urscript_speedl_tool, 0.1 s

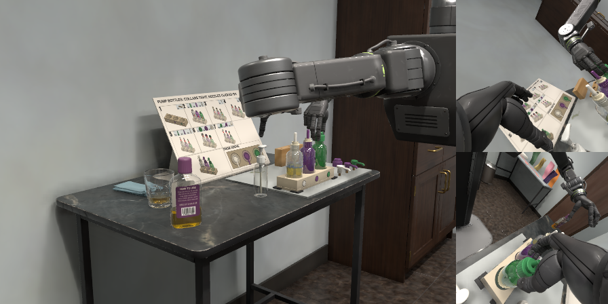R 283 250 1458, 0 100 1, -47 1 -88, 43, tips 13 11 105, 20 67 105, 5 67 106, -8 34 55, -18 33 50. L 84 177 1283, -7 77 64, 9 64 -76, 80, tips 13 7 104, 18 -86 105, 3 -85 106, -11 -86 103, -24 -86 87. Base. Camera 397, 0 20 98, 100 1 0

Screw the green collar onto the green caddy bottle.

speedl(in_tool([0.000, 0.000, 0.000, 0.00, 0.00, 0.00]), a=5) # right
rq_move(117) # right
set_thumb([0.000, 0.000, 0.000]) # right
set_index([0.000, 0.000, 0.000]) # right
set_middle([0.000, 0.000, 0.000]) # right
set_ring([0.000, 0.000, 0.000]) # right
set_little([0.000, 0.000, 0.000]) # right
speedl(in_tool([0.000, 0.000, 0.000, 0.00, 0.00, 0.00]), a=5) # left
rq_move(2) # left
set_thumb([0.000, 0.000, 0.000]) # left
set_index([0.000, 0.000, 0.000]) # left
set_middle([0.000, 0.000, 0.000]) # left
set_ring([0.000, 0.000, 0.000]) # left
set_little([0.000, 0.000, 0.000]) # left
set_base([0.000, 0.000, 0.00])
